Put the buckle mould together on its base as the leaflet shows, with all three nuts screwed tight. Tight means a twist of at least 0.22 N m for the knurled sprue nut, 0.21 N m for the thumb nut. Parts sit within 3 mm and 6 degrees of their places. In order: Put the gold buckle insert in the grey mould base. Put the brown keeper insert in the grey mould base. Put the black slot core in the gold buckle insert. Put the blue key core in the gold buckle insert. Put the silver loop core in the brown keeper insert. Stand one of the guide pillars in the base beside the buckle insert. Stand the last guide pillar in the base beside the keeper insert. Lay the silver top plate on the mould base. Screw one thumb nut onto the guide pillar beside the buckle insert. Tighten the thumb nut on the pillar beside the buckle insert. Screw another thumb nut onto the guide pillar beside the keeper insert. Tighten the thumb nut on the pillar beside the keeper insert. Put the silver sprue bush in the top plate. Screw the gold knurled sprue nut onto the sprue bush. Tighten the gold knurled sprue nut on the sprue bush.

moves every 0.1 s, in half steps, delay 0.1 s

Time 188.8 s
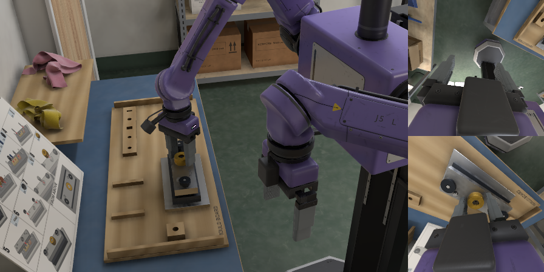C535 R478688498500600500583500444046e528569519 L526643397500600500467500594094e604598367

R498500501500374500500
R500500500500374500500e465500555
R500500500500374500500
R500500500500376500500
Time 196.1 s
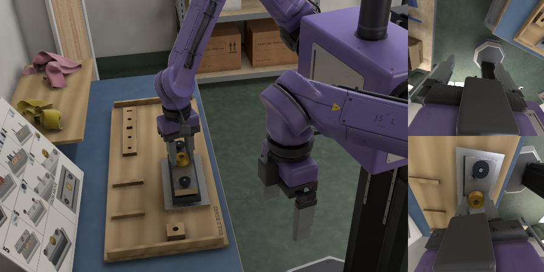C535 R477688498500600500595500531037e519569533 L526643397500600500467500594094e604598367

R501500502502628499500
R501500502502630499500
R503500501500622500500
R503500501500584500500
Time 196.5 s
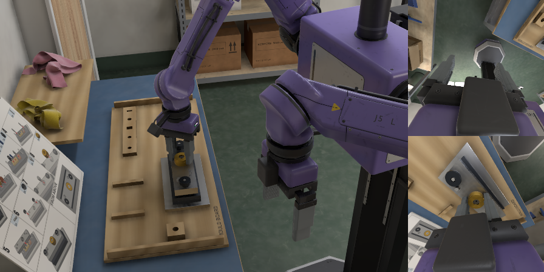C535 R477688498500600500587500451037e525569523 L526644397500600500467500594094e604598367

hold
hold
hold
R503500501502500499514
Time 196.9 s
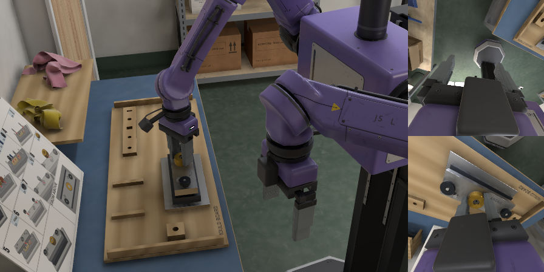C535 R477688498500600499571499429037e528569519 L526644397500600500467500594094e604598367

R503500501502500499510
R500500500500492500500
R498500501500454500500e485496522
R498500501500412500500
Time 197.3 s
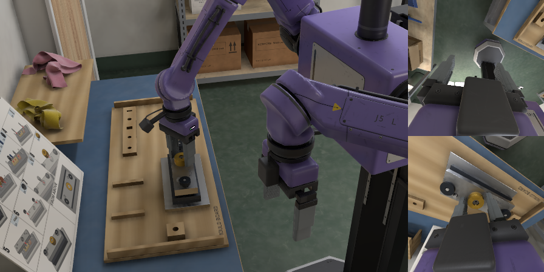C535 R478688498500600500573500432047e528569518 L526643397500600500467500594094e604598367

R500500500500384500500
R500500500500376500500
R500500500500376500500e465500555
R500500500500376500500
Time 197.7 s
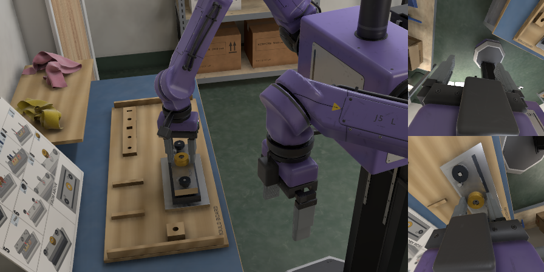C535 R477688498500600500600500496047e523569526 L526643397500600500467500594094e604598367

R500500500500376500500
R500500500500376500500
R500500500500376500500e465514560
R500500500500376500500
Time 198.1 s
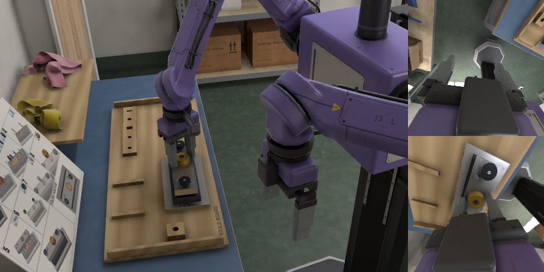C535 R477688498500600500572500569047e517570535 L526644397500600500467500594094e604598367

R500500500499376498500
R498500501499376498500
R500498500500376500500e465530560
R501500502500376500500
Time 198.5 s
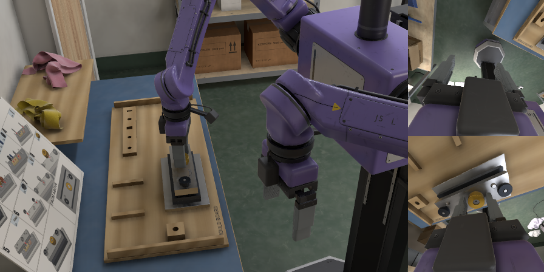C535 R477688498500600500501500600047e511573546 L526643397500600500467500594094e604598367

R501500502500376500500
R500500500500376500500
R500500500500376500500e474542550
R500500500500376500500
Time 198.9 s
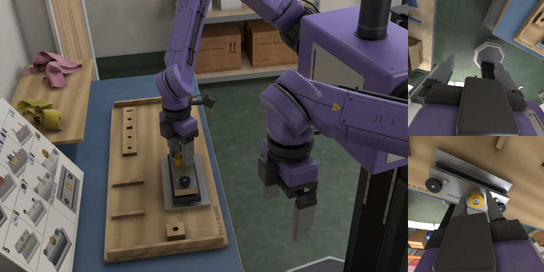C535 R477688498500600500429500570047e505580556 L526643397500600500467500594094e604598367

R500500500500376500500
R500500500500376500500e478544538
R500500500500376500500
R500502500500376500500
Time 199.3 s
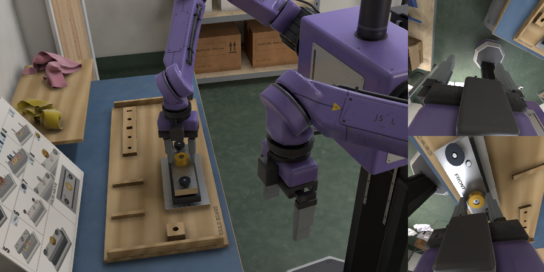C535 R477688498500600500400500498047e501588564 L526643397500600500467500594094e604598367

R500502500500376500500e485544530
R500500500500374500500
R498500501500376500500
R498500501500376500500e490538522
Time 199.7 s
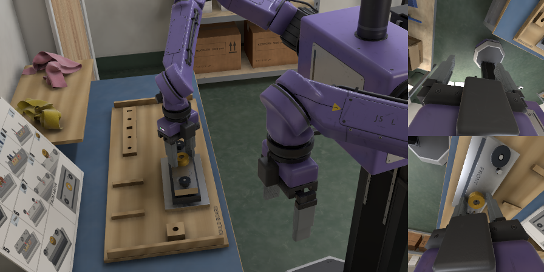C535 R477688498500600500432500427047e498596570 L526644397500600500467500594094e604598367

R500500500500376500500
R502500499500374500500
R502500499500374500500e493536520
R502500499500376500500
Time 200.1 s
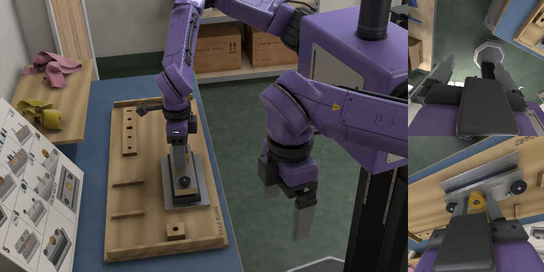C535 R477688498500600500504500400047e496602573 L526643397500600500467500594094e604598367

R500500500499376498500
R500500500499376498500
R500500500500374500500e496532514
R500500500498376501500
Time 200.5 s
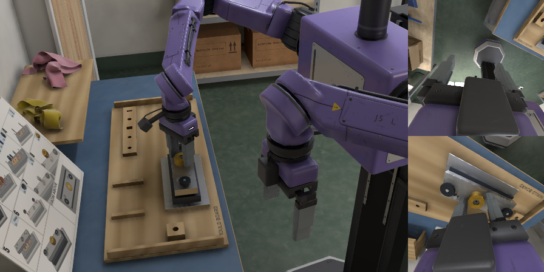C535 R477688498500600500574500433047e495608576 L526643397500600500467500594094e604598367

R500502500500376500500
R498500501500382500500
R498500501500418500500e498524504
R500500500
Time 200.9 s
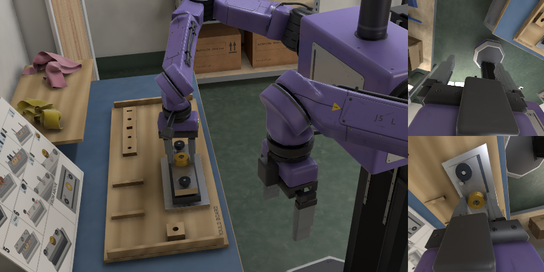C535 R477688498500600500600500504047e494613577 L526643397500600500467500594094e604598367

hold
hold
R500500500500500500460
R500500500500500500460
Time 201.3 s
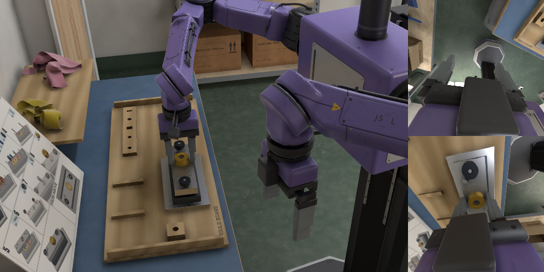C535 R477688498500600500599500513047e494615578 L526643397500600500467500594094e604598367

R500500500500500500464
hold
R500500500500508500500
R500500500500544500500
R500500500500586500500
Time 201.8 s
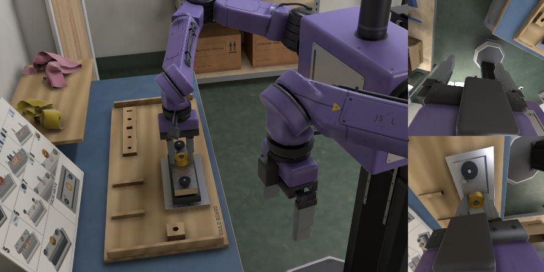C535 R477688498500600500600500509036e494615578 L526643397500600500467500594094e604598367

R502500499500614500500
R502500499500622500500e502474492
R502500499500624500500
R502500499500624500500
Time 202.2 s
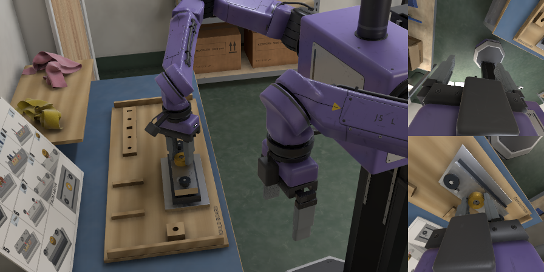C535 R477688498500600500582500443036e494610577 L526643397500600500467500594094e604598367

R502500499500624500500e505470488
R502500499500622500500
R502500499500622500500e505472488
R502500499500624500500
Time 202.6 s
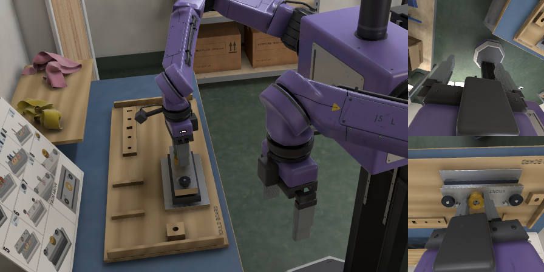C535 R478688498500600500518500402036e495605575 L526644397500600500467500594094e604598367

R502500499500624500500
R502500499500624500500e509466483
R502500499500624500500
R502500499500624500500
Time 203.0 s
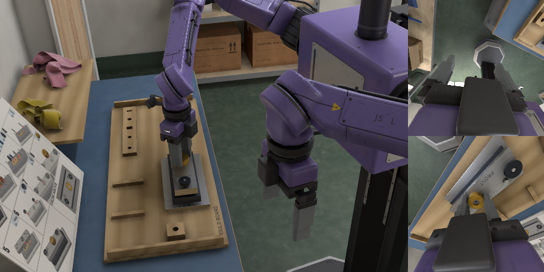C535 R478688498500600500442500418036e497599572 L526644397500600500467500594094e604598367

R502500499500624500500e512462477
R503500501500624500500
R503500501500622500500
R503500501500622500500e518458467
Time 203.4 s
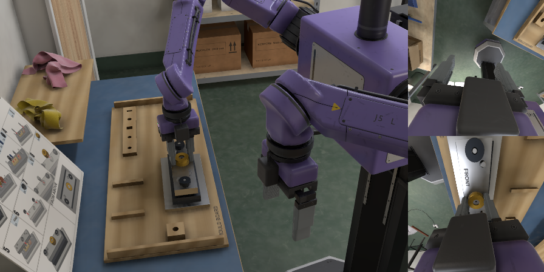C535 R477688497500600499401500484036e499592568 L526644397500600500467500594094e604598367

R503500501502624499500
R503500501502624499500e521460460
R503500501502624499500
R503500501502624499500e524460454
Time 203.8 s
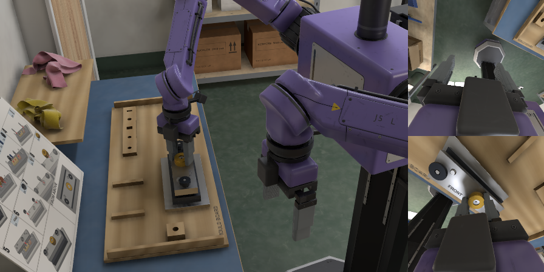C535 R477689497500600499419500558036e502584561 L526644397500600500467500594094e604598367

R503500501502624499500
R504500500500624500500
R504500500500622500500e532466444
R504500500500622500500
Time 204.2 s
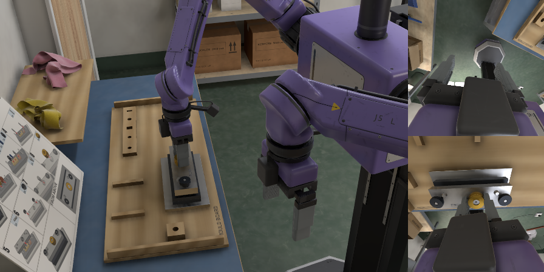C535 R477689498500600500484500599036e507576552 L526644397500600500467500594094e604598367

R503498501502624499500
R503498501502624499500e532478444
R503498501502626499500
R502498499500626500500
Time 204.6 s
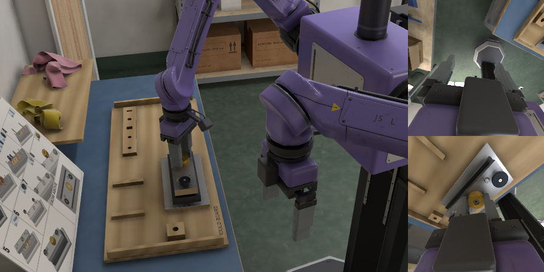C535 R477689498500600500558500582037e513571541 L526644397500600500467500594094e604598367

R501500502499626503500
R501500502500626500500e533492446
R502500503502626499500
R501500502500626500500
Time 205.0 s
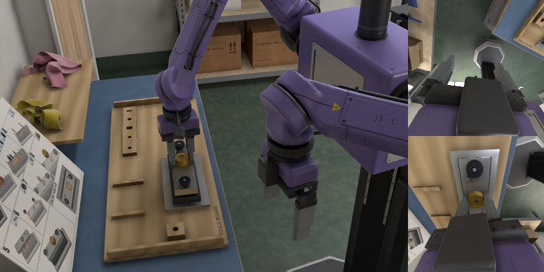C535 R477688498500600500599500516037e520569531 L526644397500600500467500594094e604598367

R503500501500626500500e531502450
R503500501502620499500
R503500501501582497500
R502500499500540500500
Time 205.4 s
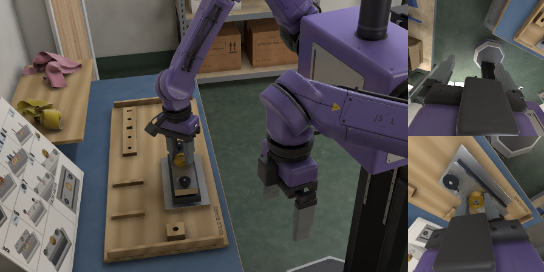C535 R477688498500600500583500444037e525569522 L526643397500600500467500594094e604598367

hold
hold
hold
R503502501500502500514
R503502501500502500510
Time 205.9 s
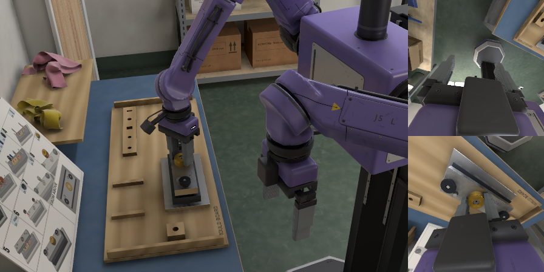C535 R477688498500600500577500436037e527569520 L526643397500600500467500594094e604598367

hold
hold
R500498500500496500500
R500492500500484500500
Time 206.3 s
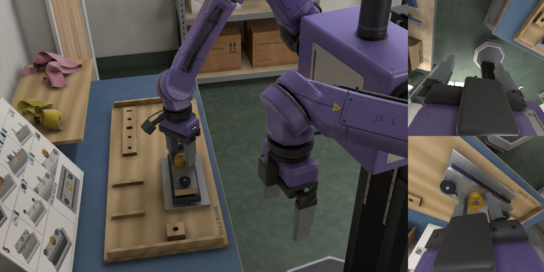C535 R478689498500600500576500435047e527569520 L526643397500600500467500594094e604598367

R500486500500470500500
R500478500500450500500
R501468502500432500500
R503450510500418500500
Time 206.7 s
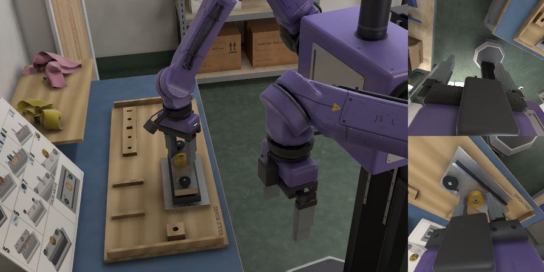C535 R478687498500600500586500449047e527568523 L526644397500600500467500594094e604598367

R508434521500406500500e513466578
R515424538500398500500e519464600
R525426550500394500500e522468612
R527436558502392499500e522478617
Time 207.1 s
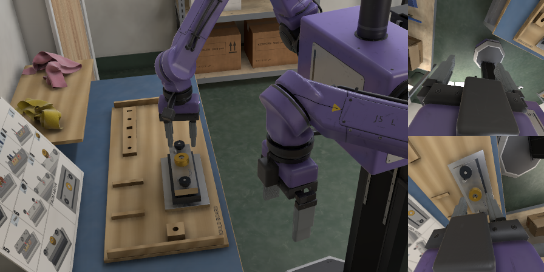C535 R479676501500600500600500505047e529562536 L526644397500600500467500594094e604598367

R528448560502392499500
R526460557502396499500
R526470552502404499500e511510607
R522480545502416499500e496526611
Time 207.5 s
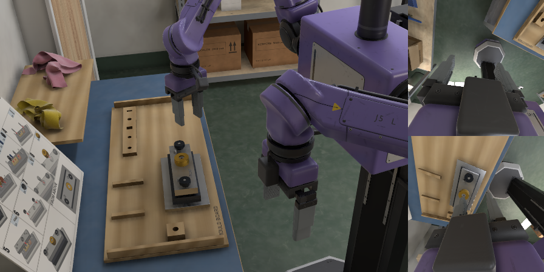C535 R484665512499600500574501567047e533559557 L526643397500600500467500594094e604598367

R518490538502430499500e481540611
R512500528502450499500e478538582
R508508518502466499500
R505508509502482499500
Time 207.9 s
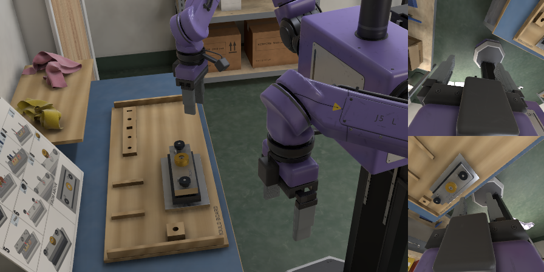C535 R487662519499600500536501593047e532565576 L526643397500600500467500594094e604598367

hold
hold
hold
hold
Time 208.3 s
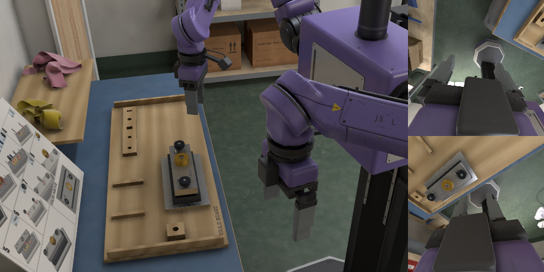C535 R488663520500600500528500596047e531566579 L526644397500600500467500594094e604598367

hold
hold
R498488489500496500494
R495478475500490500500
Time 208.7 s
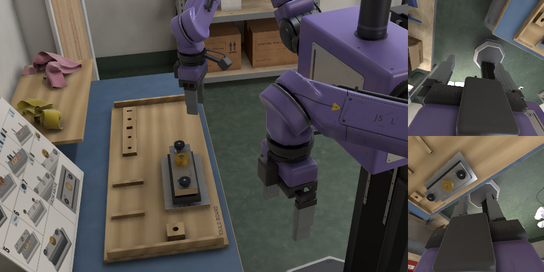C535 R488663520500600500528500596047e531566579 L526643397500600500467500594094e604598367

R489480449500482500500
R482492422500472500500
R478508399499466498500
R476522387497460499500e429520419
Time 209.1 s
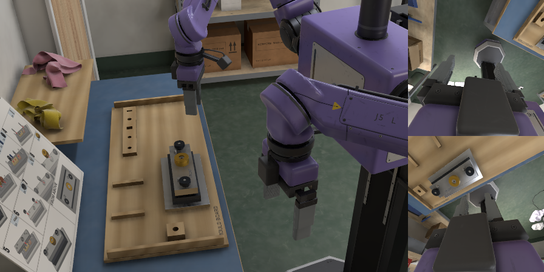C535 R486660512500600501518499598041e527566573 L526643397500600500467500594094e604598367

R476536384497460499500e428530412
R477546386498460501500e430538409
R482556394498462501500
R486564404498466501500
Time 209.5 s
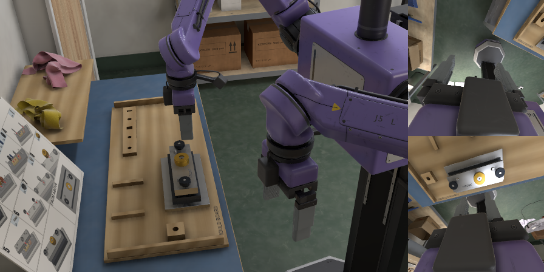C535 R482666491501600501493499600041e515570557 L526644397500600500467500594094e604598367

R490568427498474501500
R491568449498482501500
R497556474497490502500
R498542489
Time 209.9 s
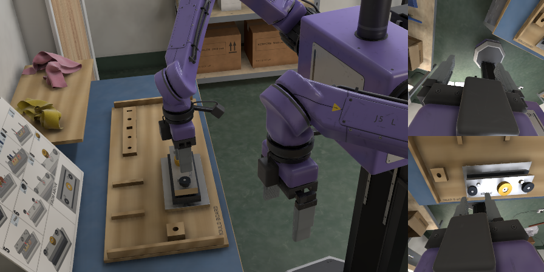C535 R480678477501600501475499597041e506578542 L526644397500600500467500594094e604598367

R499524498498498501500e489514497
hold
hold
hold
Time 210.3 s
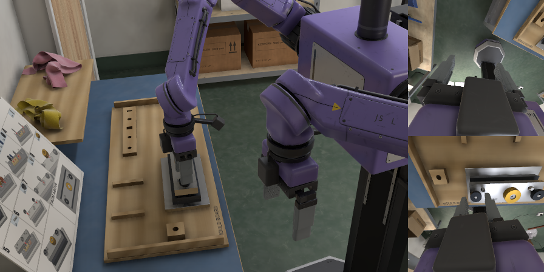C535 R479684475500600500473500596041e504581540 L526643397500600500467500594094e604598367

hold
R501504502
R501510502
R501514502
R501516502
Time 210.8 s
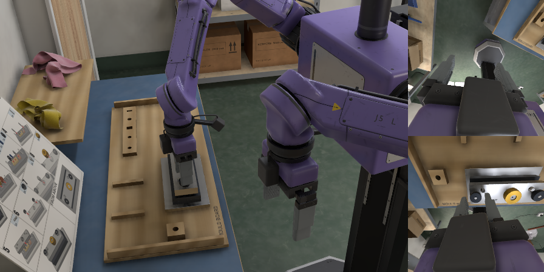C535 R479685476500600500473500596041e504582540 L526643397500600500467500594094e604598367

R500514500
R500512500
hold
hold
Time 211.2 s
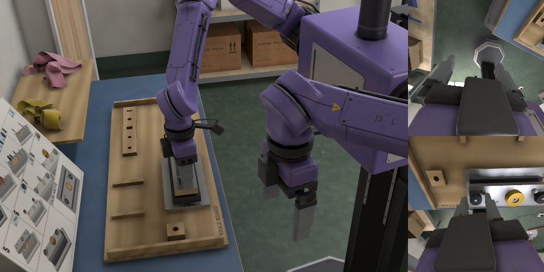C535 R480687476500600500473500596041e503583539 L526643397500600500467500594094e604598367

hold
R500500500500500500460
hold
hold
hold
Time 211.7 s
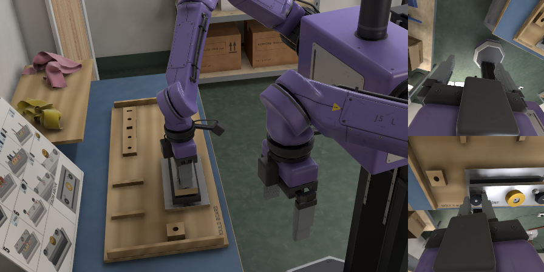C535 R480688475500600500473500596027e503583539 L526644397500600500467500594094e604598367

R501500502500508500500
R501500502500544500500
R501500502500584500500e525476471
R498500501500614500500
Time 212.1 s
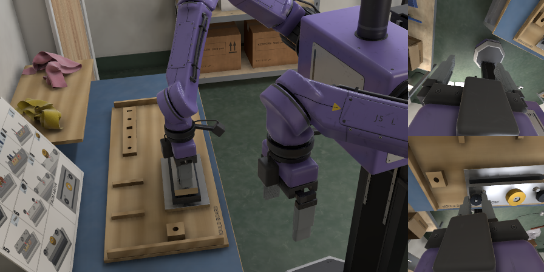C535 R480688475500600500481500598027e504582538 L526643397500600500467500594094e604598367

R498500501501624502500e539472456
R497500502501626502500
R499498503500626500500
R499498503498626501500
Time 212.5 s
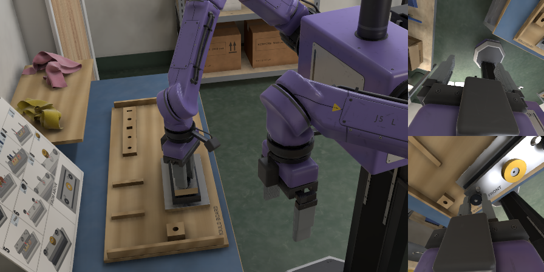C535 R480688475500600501551500586028e511577530 L526644397500600500467500594094e604598367

R499498503500618500500e539486456
R501498502500582500500
R500498500500540500500
hold
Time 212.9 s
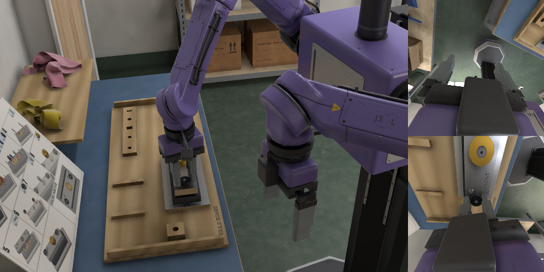C535 R479688476500600500595500532028e517574523 L526644397500600500467500594094e604598367

hold
hold
R500500500500502500540
R500500500500502500540
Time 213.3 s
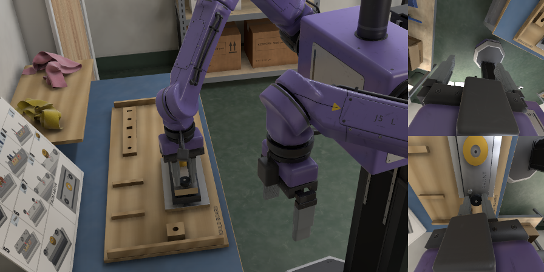C535 R479688476500600500596500527027e518574522 L526643397500600500467500594094e604598367

R500500500500502500540
R501500502500500500513
R501496502
R502480503500496500500
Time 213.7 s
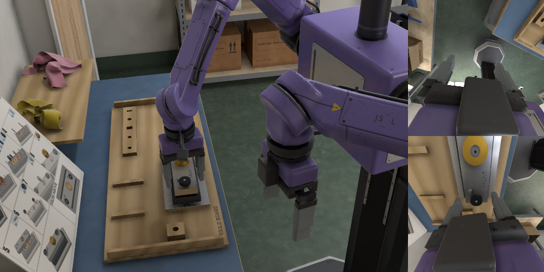C535 R480688476500600500596500527070e518574522 L526644397500600500467500594094e604598367

R504462507500492500500
R509440520500482500500
R517426534500474500500
R524420549500464500500e528456579
